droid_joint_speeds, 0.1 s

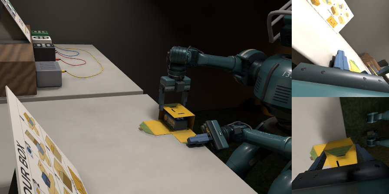R joints 95 19 -80 72 91 -102 -37, 540 -92 65, 0 0 -100, -100 0 0, 89. L joints 75 34 -104 114 -23 -84 -40, 564 103 22, 100 0 0, 0 -81 58, 0. Torso joints 254. Base. Camera 1059 760 474, -40 -85 -36, -92 39 9

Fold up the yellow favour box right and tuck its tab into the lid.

[-0.01, 0.00, 0.00, 0.01, -0.01, 0.01, 0.00, 0.21, 0.15, -0.09, -0.23, -0.02, 0.06, -0.10, -0.50, 0.98, 0.007, 0.000, 0.000, 0.00]
